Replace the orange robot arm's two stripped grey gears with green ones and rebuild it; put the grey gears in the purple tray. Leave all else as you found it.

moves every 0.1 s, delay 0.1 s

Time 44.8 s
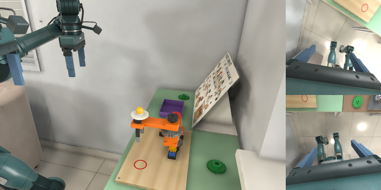C525 R426546349500600500496500400110e414526283 L440560430500600500496500400110e412528497

hold
B503501499
B511505495
B521511489
B532516484
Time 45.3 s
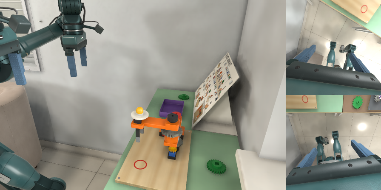C525 R428546349501600500495500400110e415526283 L443560431501600500495500400110e414528497

B542521480
B549524477
B554526474
B558527473
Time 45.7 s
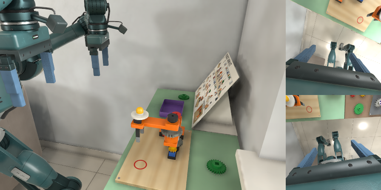C525 R445546352501600500489500401110e426526287 L465560433500600500489500401110e438528500

B560528472
B558528472
B555527473
B551525475
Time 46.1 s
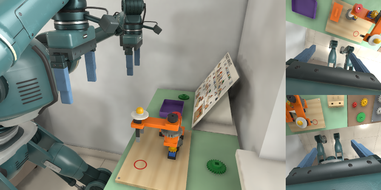C525 R468546355500600500480500402110e444526291 L494560433500600500481500402110e473528503

B545521479
B535517483
B526513488
B515508492
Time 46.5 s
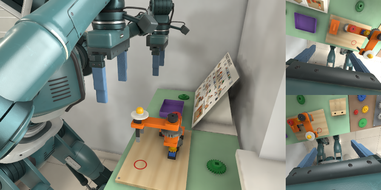C525 R484546355500600500475500403110e457526293 L516560432500600500475500403110e500528503

hold
hold
hold
hold
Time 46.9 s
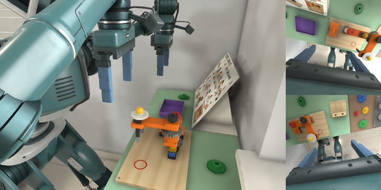C525 R486546355500600500474500403110e460526294 L518560432500600500474500403110e506528503

hold
hold
R504498489500500500460e492498495 L500499491500508500460
R509496478500500500460e484496490 L501499480500518500460
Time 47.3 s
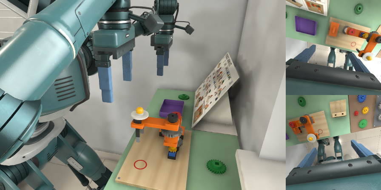C525 R486546355500600500474500403110e460526294 L518560432500600500473500404110e505528503

R514494466500500500460e478494487 L502499467500527500460e511488473
R517493459500500500460e475492487 L503500460500533500460e513486466
R518493454500500500464e474492488 L502499457500537500460e515492461
R519495453e477493490 L500500456500538500465e514498459
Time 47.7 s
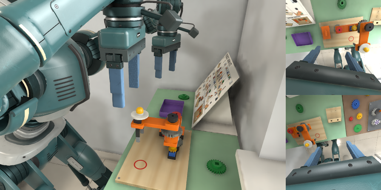C525 R492543340500600500474500403077e451524289 L519560417500600500436500423077e510524492

R518496455e482495493 L501500456499538500500
R515497459e486496495 L502501456499537500500
R511500470e489495497 L503503456500537499500
R507502482e491495499 L503505456500537499500e502496459
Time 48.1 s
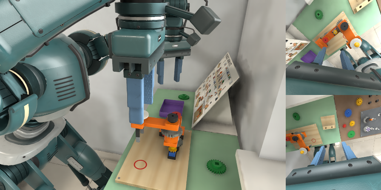C525 R499542321500600501474501404055e443521285 L519560398500600500405500469046e516524473

R503502491e494495500 L502510457499536500500e500497461
R501501496e496496500 L502515461499533500500e501504465
R501500498e496495501 L502519474499523500500
Re496496501 L502519488499512499500
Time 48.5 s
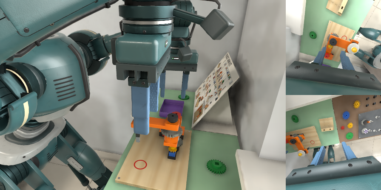C525 R500543317500600500474500404055e440519285 L520564382500600500401500515046e516524456

R500500501 L502514497500505499500
R500500501500501500500 L501507499500502500500
L501503500
hold
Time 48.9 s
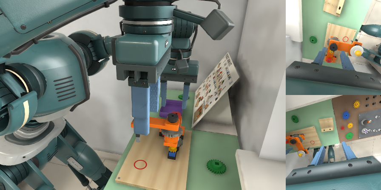C525 R501543317500600500473500404055e440518285 L521570379500600500404500527046e517528453

L500501501
hold
hold
hold
L500504499500493500500
